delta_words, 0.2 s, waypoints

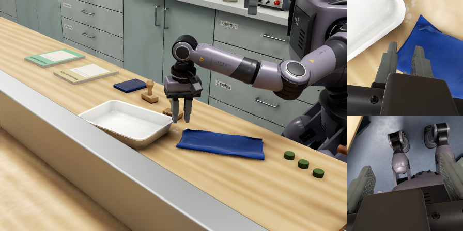R 265 287 1490, 0 100 0, 3 0 100, 94. L 41 542 1159, -1 100 7, 98 -1 20, 24. Camera 610, 2 42 91, 100 -4 0

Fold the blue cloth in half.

R right 0 L left 6 up 8 near 12 cw 23 open 2
